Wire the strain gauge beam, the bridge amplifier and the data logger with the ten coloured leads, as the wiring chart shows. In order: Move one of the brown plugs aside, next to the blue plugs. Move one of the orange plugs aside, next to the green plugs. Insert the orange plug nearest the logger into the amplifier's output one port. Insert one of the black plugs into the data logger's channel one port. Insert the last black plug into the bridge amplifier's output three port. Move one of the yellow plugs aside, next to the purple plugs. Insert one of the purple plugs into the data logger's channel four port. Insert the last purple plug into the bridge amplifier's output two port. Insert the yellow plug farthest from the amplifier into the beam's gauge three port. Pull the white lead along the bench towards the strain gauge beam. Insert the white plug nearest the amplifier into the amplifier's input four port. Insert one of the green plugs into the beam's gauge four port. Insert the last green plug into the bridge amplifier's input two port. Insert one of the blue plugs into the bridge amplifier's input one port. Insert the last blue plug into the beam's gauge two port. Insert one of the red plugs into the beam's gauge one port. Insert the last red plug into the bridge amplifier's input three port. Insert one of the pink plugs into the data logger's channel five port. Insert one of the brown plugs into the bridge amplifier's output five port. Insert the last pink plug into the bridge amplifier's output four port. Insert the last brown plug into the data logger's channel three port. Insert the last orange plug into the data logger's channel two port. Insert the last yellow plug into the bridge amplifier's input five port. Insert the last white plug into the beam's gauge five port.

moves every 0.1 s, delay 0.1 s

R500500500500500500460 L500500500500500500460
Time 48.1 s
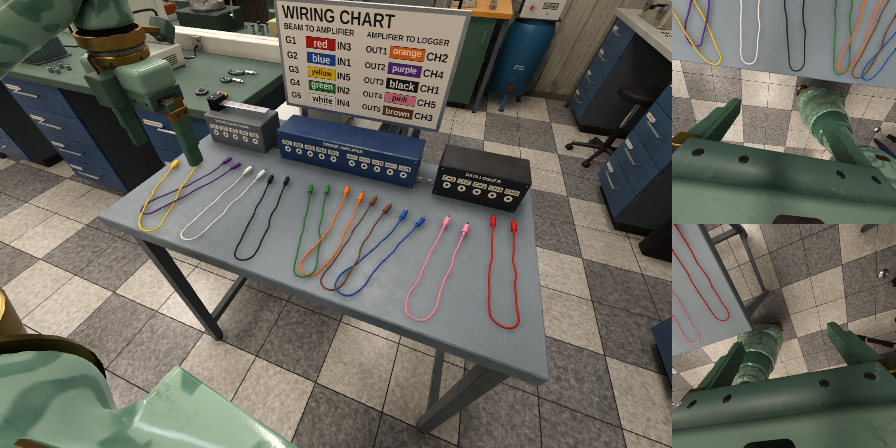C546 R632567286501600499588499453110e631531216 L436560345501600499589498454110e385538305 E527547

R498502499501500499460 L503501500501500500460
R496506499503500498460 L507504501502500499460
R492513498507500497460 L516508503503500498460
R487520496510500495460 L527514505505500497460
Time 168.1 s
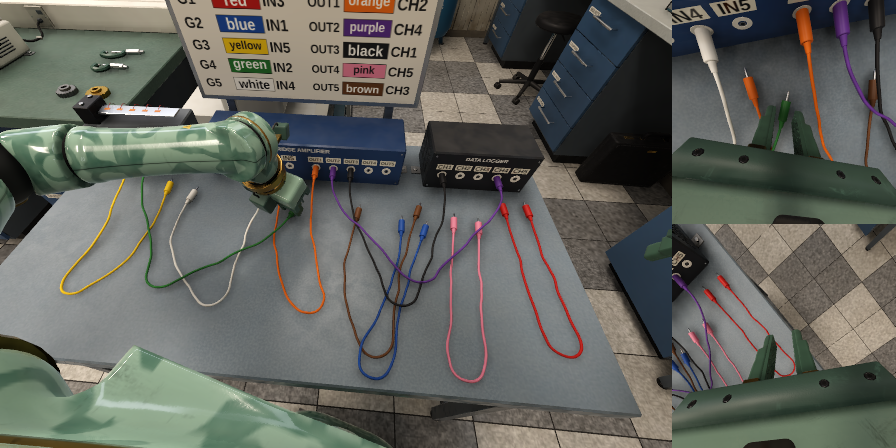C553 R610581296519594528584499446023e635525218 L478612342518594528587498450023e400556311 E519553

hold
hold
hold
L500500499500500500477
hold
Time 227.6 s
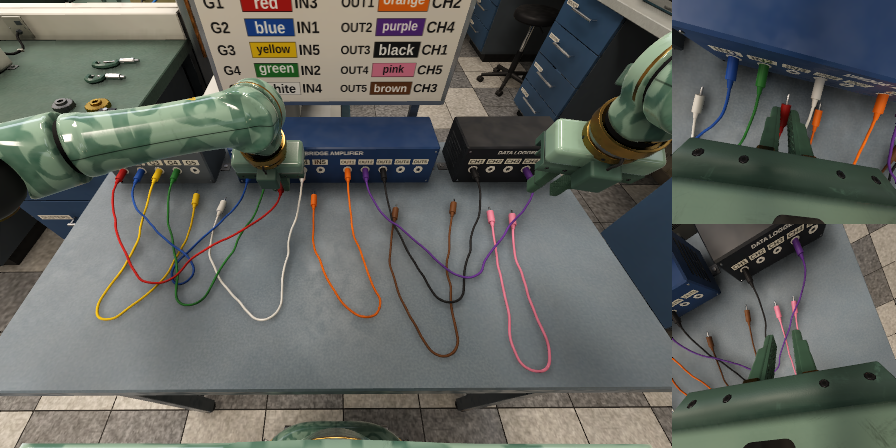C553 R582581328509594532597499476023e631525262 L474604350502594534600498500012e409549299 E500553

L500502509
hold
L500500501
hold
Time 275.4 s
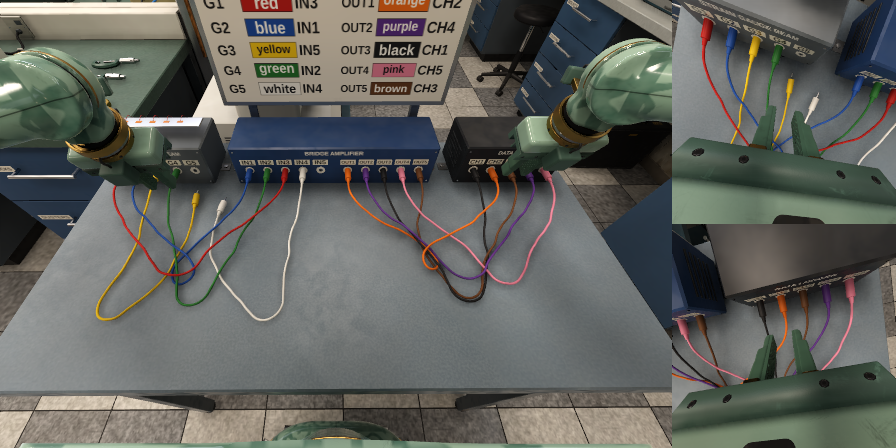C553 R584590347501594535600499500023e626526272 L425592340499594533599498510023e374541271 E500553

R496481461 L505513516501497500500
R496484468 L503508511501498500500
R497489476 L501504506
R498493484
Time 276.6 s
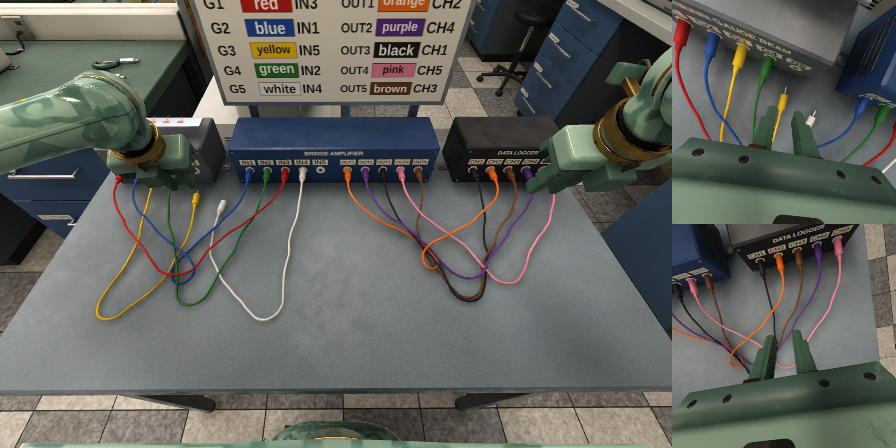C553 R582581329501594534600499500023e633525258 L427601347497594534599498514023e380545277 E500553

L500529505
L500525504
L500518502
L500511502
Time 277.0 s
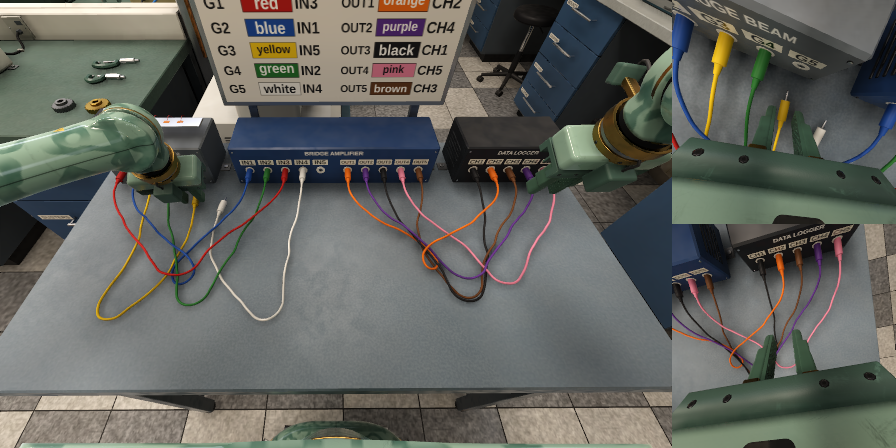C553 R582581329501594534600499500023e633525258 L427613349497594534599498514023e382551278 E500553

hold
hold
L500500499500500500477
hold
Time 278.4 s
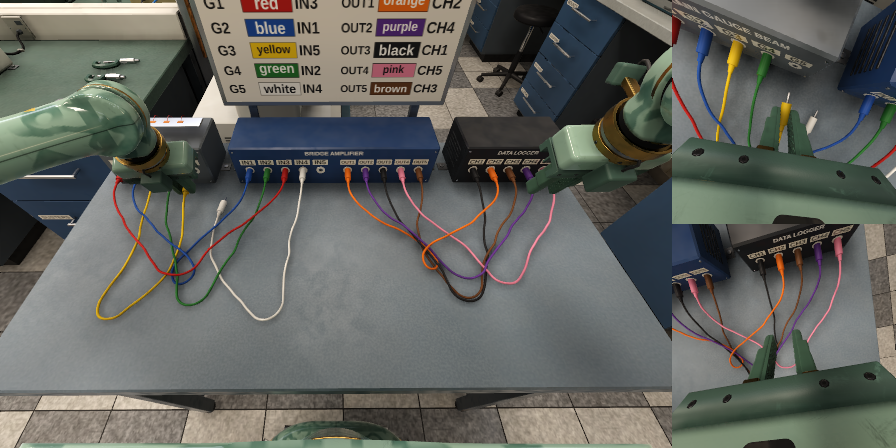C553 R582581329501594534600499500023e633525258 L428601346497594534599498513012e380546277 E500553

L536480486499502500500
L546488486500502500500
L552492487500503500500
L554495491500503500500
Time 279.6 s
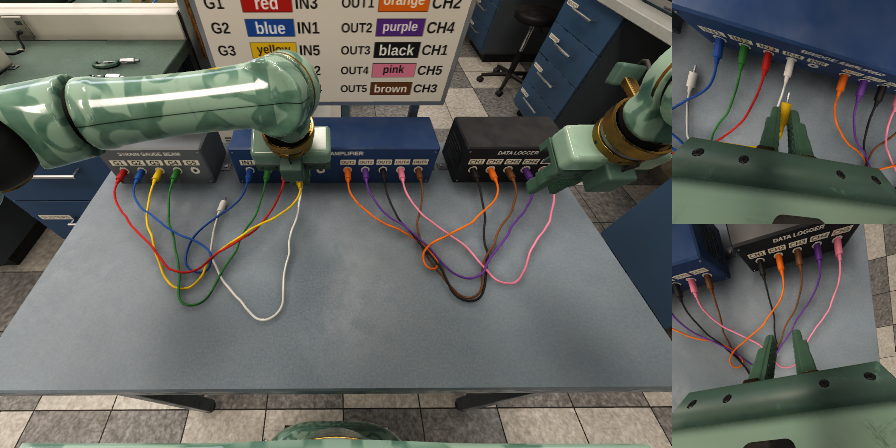C553 R582581329501594534600499500023e633525258 L487594343500594533600499502012e419542304 E500553

L509527512
L501524514
L499516516
L499508514
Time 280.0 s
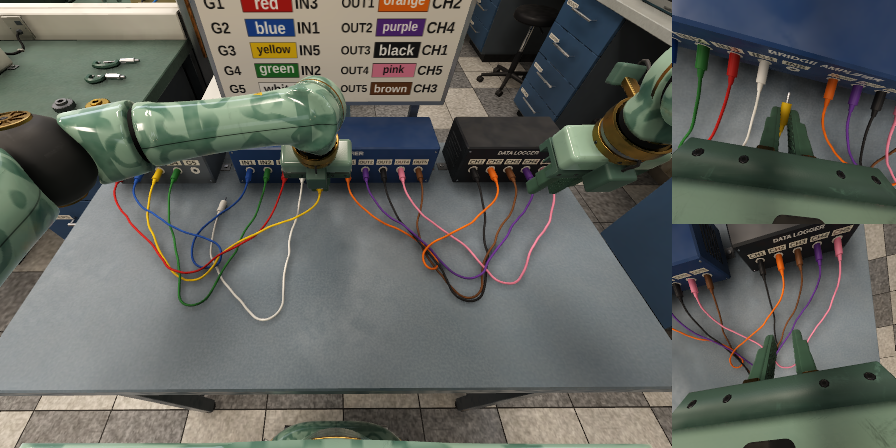C553 R582581329501594534600499500023e633525258 L493604349501594533600498501012e427549305 E500553

L499503509
L499500505
hold
hold
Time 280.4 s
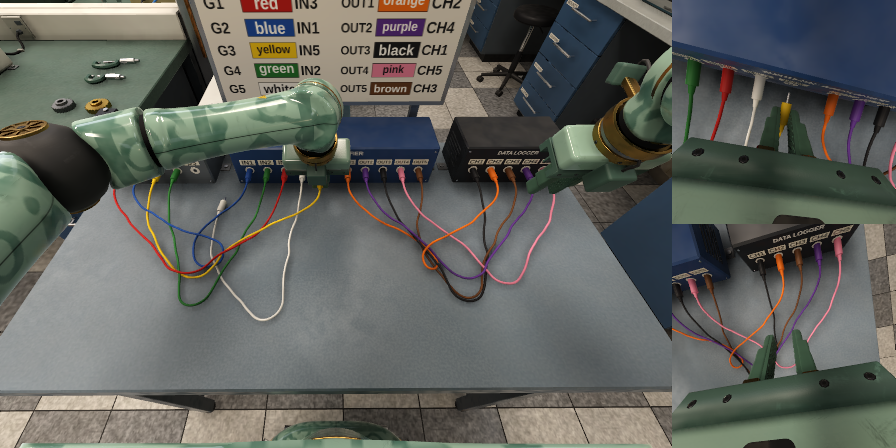C553 R582581329501594534600499500023e633525258 L493606354501594534600498501012e428551305 E500553

hold
L500501502
L501502506499500500500
L501501509
L500500512
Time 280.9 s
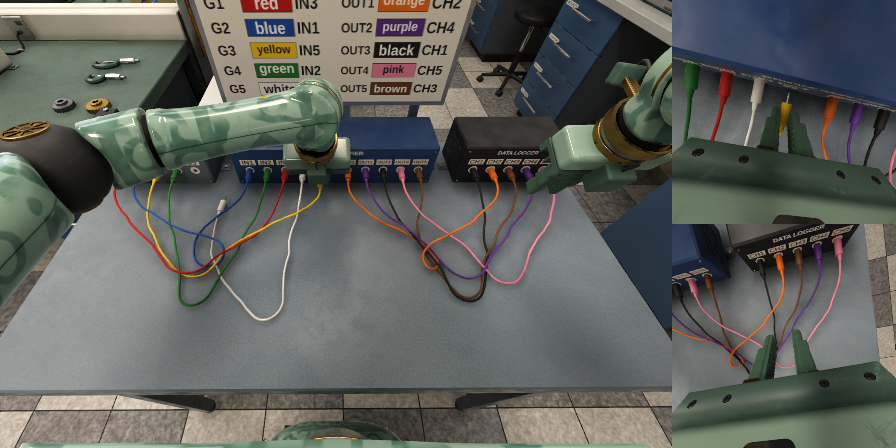C553 R582581329501594534600499500023e633525258 L493606355501594533600498500012e429551305 E500553

L499499513
L499500517
L500500512
hold
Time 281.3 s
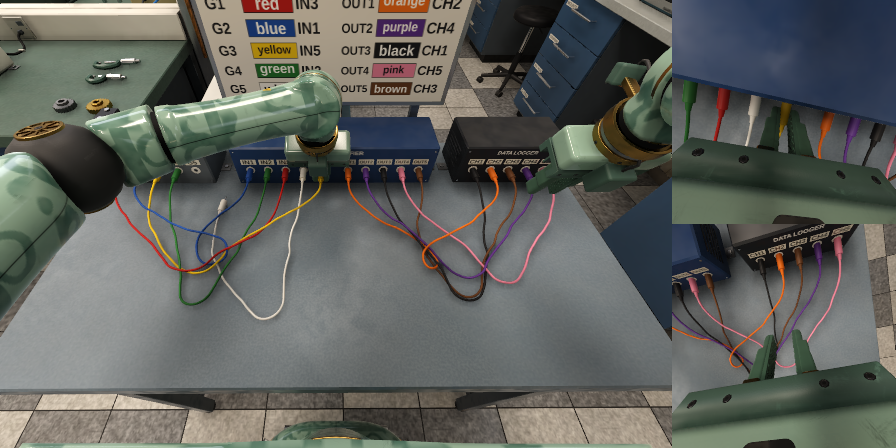C553 R582581329501594534600499500023e633525259 L493606360501595532600498501012e432551306 E500553

L500500502
L500501498
hold
L500500498
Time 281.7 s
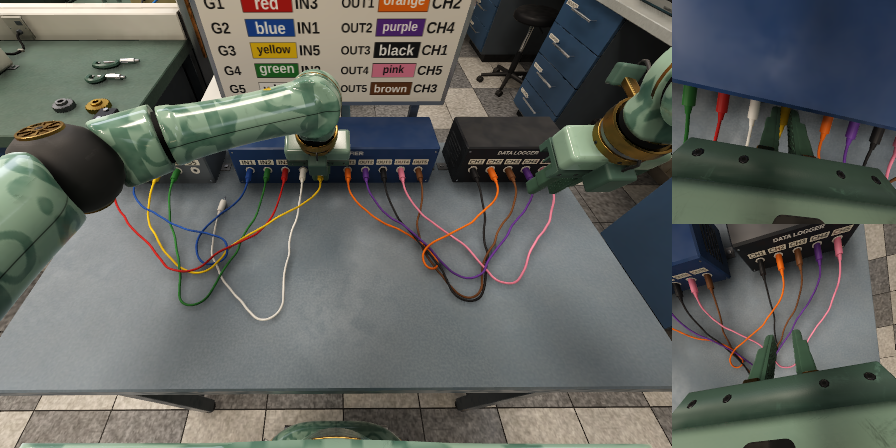C553 R582581329501594534600499500023e633525258 L493606359501594533600498501012e431551305 E500553

hold
hold
L500500498499501500514
L500500498499501500511
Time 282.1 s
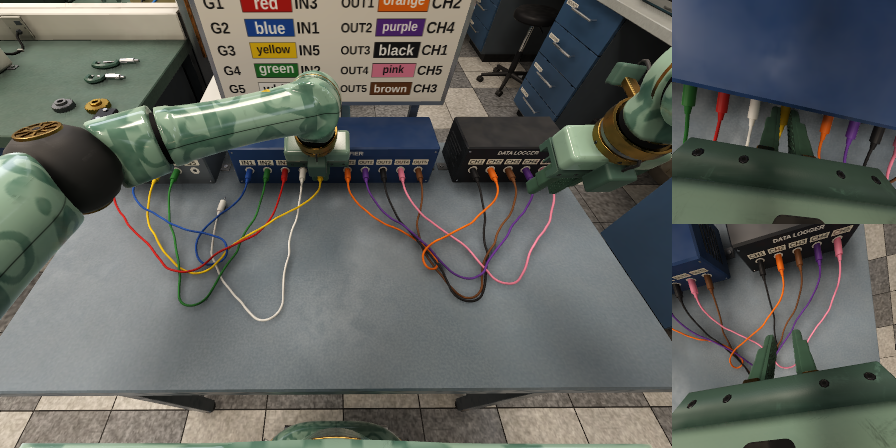C553 R582581329501594534600499500023e633525258 L493606359501594533600498500017e431551305 E500553

L500500499500500500500
hold
L500496498
L501490496
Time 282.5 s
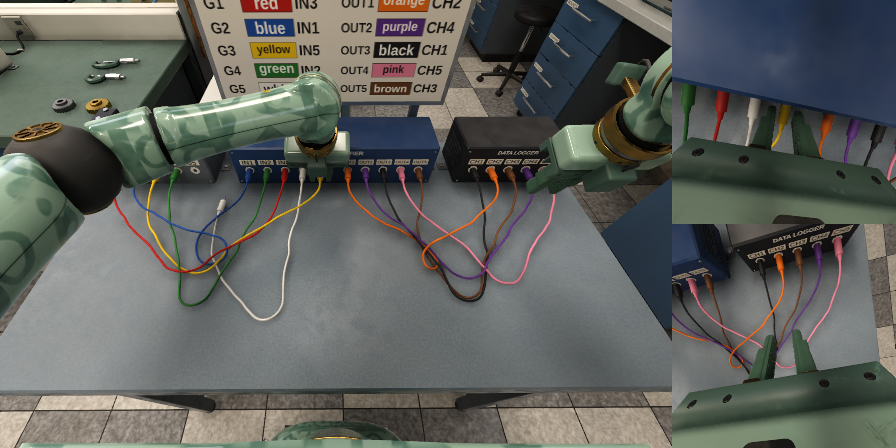C553 R582581329501594534600499500023e633525258 L493607359502594533600498500023e431551305 E500553

L498482494
L493475490
L482476487
L468482484500501500500
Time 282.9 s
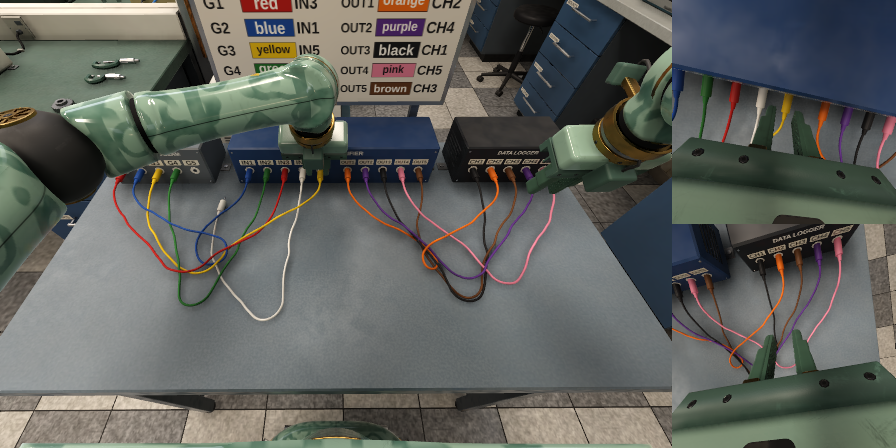C553 R582581329501594534600499500023e633525258 L491598356502594533600498500023e428548305 E500553

L456489482
L449493481500502500500
L447496482
L445500484
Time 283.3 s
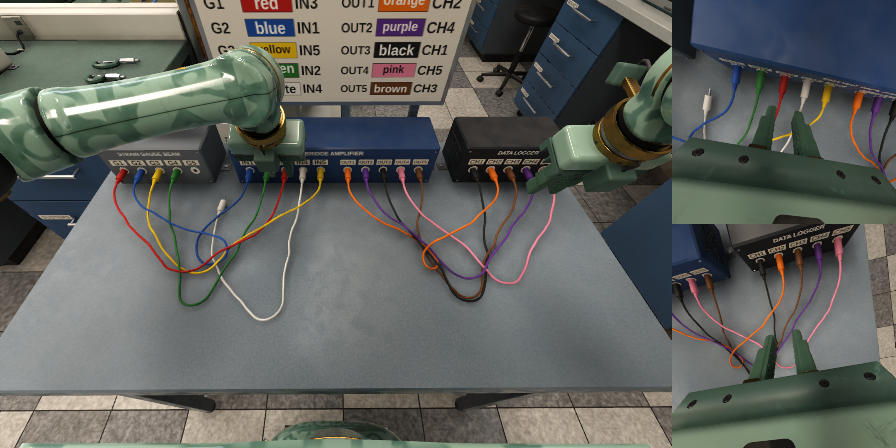C553 R582581329501594534600499500023e633525258 L472594348503594534600498497023e410544300 E500553

L447503487499501500500
L450506489499502500500
L457506491
L465505494500501501500
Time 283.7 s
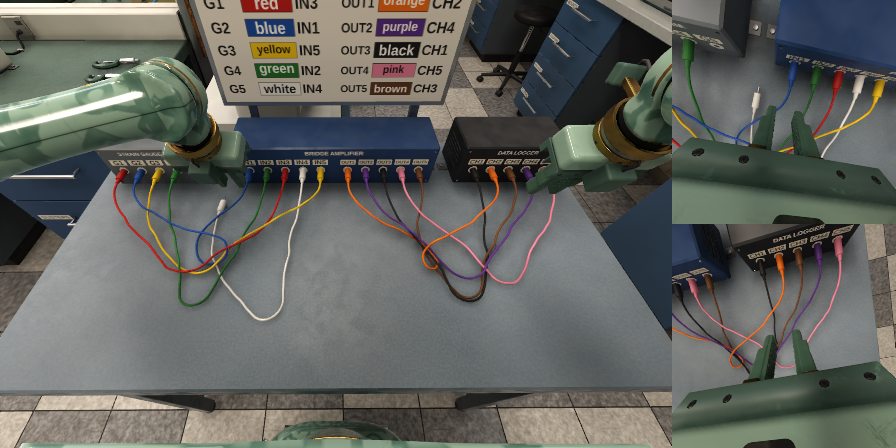C553 R582581329501594534600499500023e633525258 L453595344504594534600498496023e390545288 E500553

L475504495
L483503497
L491502498
L496501499
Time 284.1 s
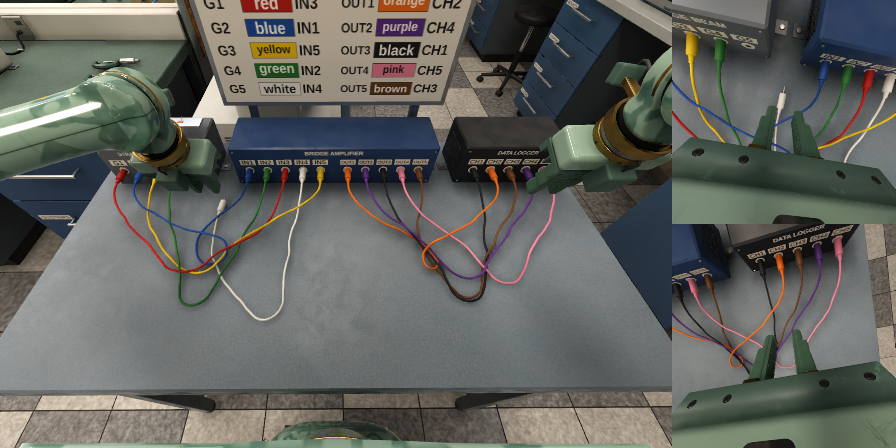C553 R582581329501594534600499500023e633525258 L441597342503594534600498495023e383546281 E500553

hold
hold
hold
L501505501
L502512503
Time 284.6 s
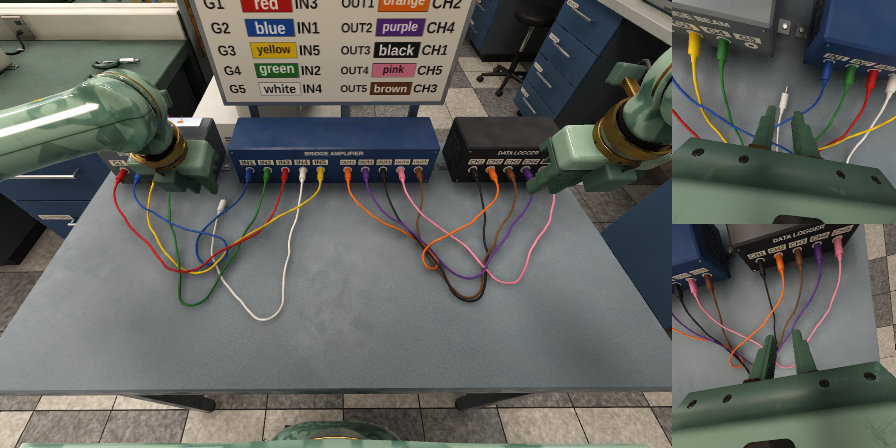C553 R582581329501594534600499500023e633525258 L440597342503594534600498495023e382546280 E500553

L502522505
L501529506
L501530505
L501526504
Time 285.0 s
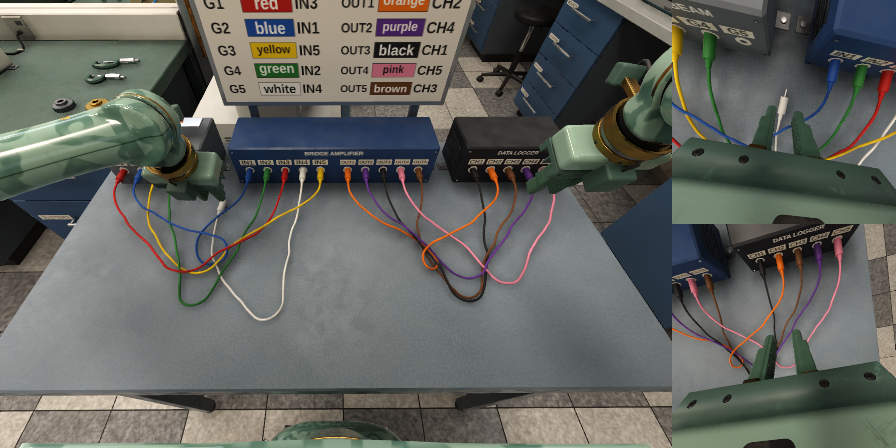C553 R582581329501594534600499500023e633525258 L441606344503594533600498495023e384550281 E500553

L501518503
L501510502
L500504501
hold
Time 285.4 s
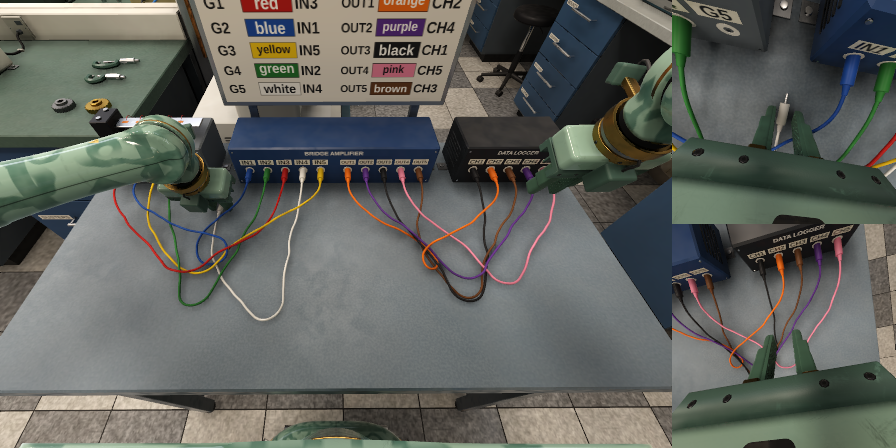C553 R582581329501594534600499500023e633525258 L441614345503594533600498495023e386555282 E500553

hold
L500499499501500500477
hold
hold
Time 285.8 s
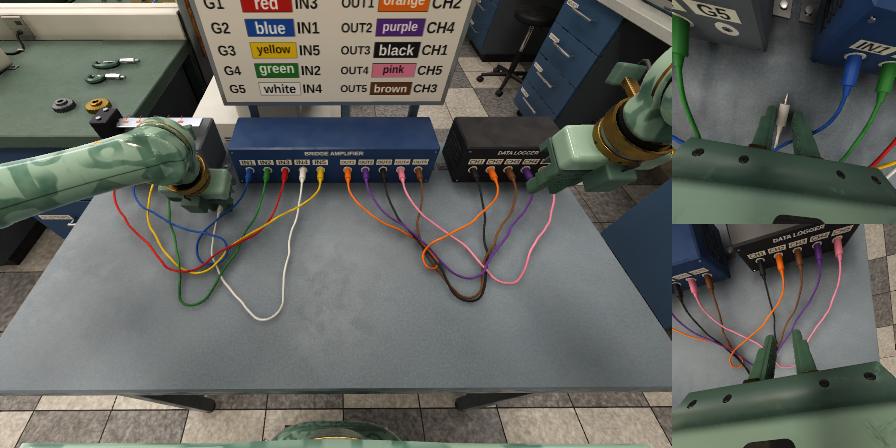C553 R582581329501594534600499500023e633525258 L441615345503594534600499495014e386555282 E500553

hold
L499499500
L499493499
L500485497
L500474494
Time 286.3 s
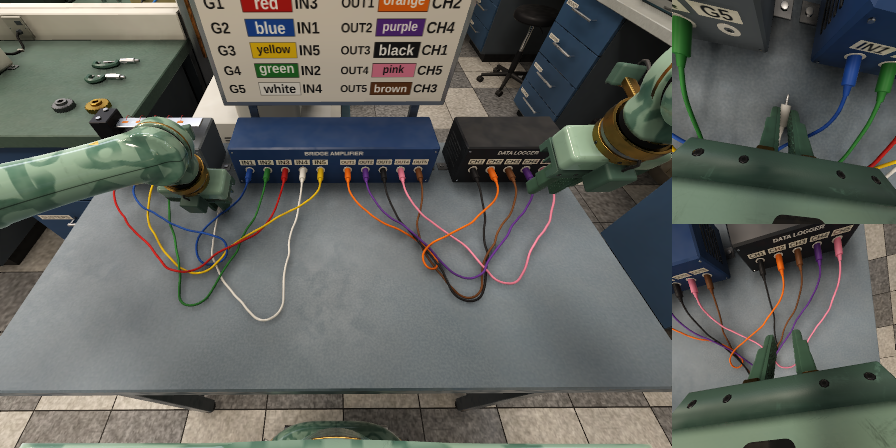C553 R582581329501594534600499500023e633525258 L441614345503594534600498495012e385554281 E500553

L498465493e494480499
L490464495499499500500
L481470498499498500500
L471483504499497500500
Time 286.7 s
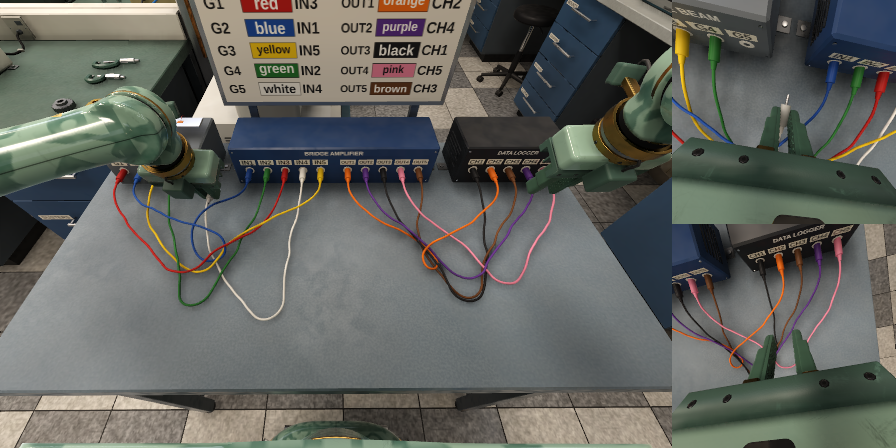C553 R582581329501594534600499500023e633525258 L440601343503594534600498495012e382547280 E500553

L467497508500497500500
L473511510500498500500
L484520511500498500500
L494521514
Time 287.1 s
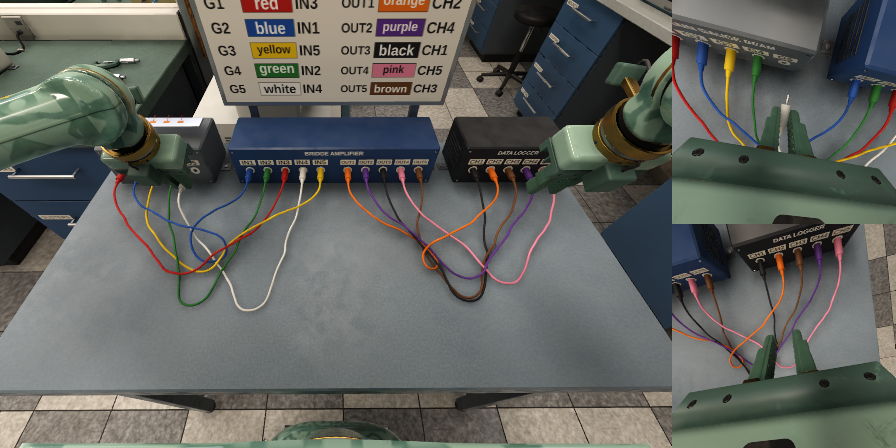C553 R582581329501594534600499500023e633525258 L428599346502594534600498499012e378546276 E500553

L498517516
L500510513
L501503510
L500500505
